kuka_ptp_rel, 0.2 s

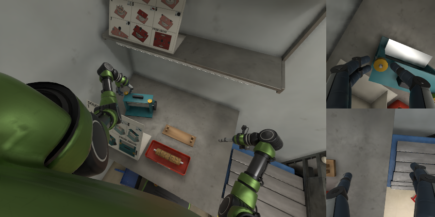R joints 12 6 97 41 -106 74, 518 -239 1003, 17 0 -98, 17 -98 3, 126, tips 0 -75 146, 12 74 147, -12 74 147. L joints 43 35 56 40 -96 85, 556 564 1020, 0 0 -100, 57 -82 0, 43, tips 0 30 146, 12 -31 147, -12 -29 147. Torso joints 816. Base. Head 26 57. Camera 97 32 1808, 49 24 -84, 44 -90 0

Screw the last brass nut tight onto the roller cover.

R: PTP_REL {A1 0.04, A2 -0.05, A3 0.08, A4 0.02, A5 -0.04, A6 -0.02}
L: PTP_REL {A1 0.07, A2 -1.51, A3 2.58, A4 0.21, A5 2.84, A6 5.12}
L: GRIP(41.7)
L: SET_index({index_x 0.0, index_y 1.0, index_z 0.0})
